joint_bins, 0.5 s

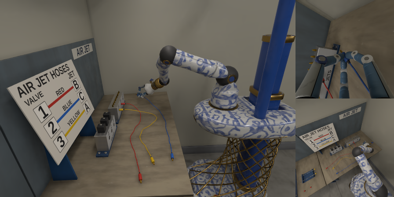R joints -6 63 -53 116 -27 -55 -124, 576 -329 70, 76 -36 -54, -49 22 -84, 7, tips 0 -9 144, 12 4 145, -12 4 145. Torso joints 509. Base. Camera 448 884 572, 5 -91 -41, -100 -3 -6

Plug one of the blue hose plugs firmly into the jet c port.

142 123 128 87 45 117 147 0 128 127 129 128 128 128 128 128 128 128 128 128 128
